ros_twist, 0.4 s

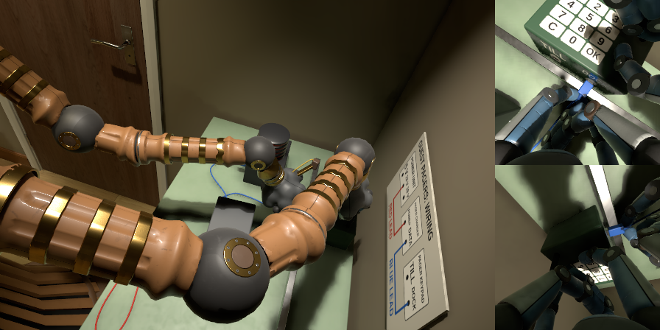R 899 -338 103, 31 5 -95, 47 86 20, 0, tips 0 35 115, 17 -1 175, 0 -7 139, -22 0 179. L 829 -256 44, 50 -23 -83, 42 -78 47, 0, tips 0 -34 114, 11 0 178, 0 8 139, -10 0 178. Base. Camera 318 -643 832, 42 55 -72, 86 -49 13

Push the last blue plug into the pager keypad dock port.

right_twist: {linear: {x: 0.001, y: 0.002, z: 0.000}, angular: {x: 0.00, y: 0.00, z: 0.00}}
right_gripper: {position: 0.000}
right_thumb: {thumb_x: 0.000, thumb_y: -0.001, thumb_z: -0.006}
right_index: {index_x: -0.002, index_y: 0.006, index_z: -0.001}
right_middle: {middle_x: 0.000, middle_y: 0.000, middle_z: 0.000}
right_ring: {ring_x: 0.000, ring_y: 0.000, ring_z: 0.000}
left_twist: {linear: {x: 0.001, y: -0.001, z: -0.001}, angular: {x: -0.02, y: 0.00, z: 0.00}}
left_gripper: {position: 0.000}
left_thumb: {thumb_x: 0.000, thumb_y: -0.002, thumb_z: 0.002}
left_index: {index_x: -0.002, index_y: 0.009, index_z: -0.003}
left_middle: {middle_x: 0.000, middle_y: 0.000, middle_z: 0.000}
left_ring: {ring_x: 0.005, ring_y: 0.008, ring_z: -0.005}
cmd_vel: {linear: {x: 0.000, y: 0.000}, angular: {z: -0.002}}
